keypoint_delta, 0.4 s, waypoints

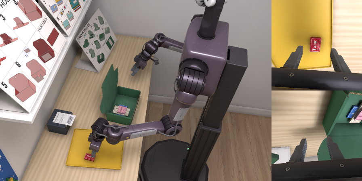R 41 1194 1279, -51 85 -16, 4 -16 -99, 44. L -148 1244 732, -16 99 -1, -24 -5 -97, 61. Base. Camera 1349, 4 73 68, 100 -5 0

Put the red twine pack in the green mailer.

R499500500 L445568506538507497539499507 B500500500
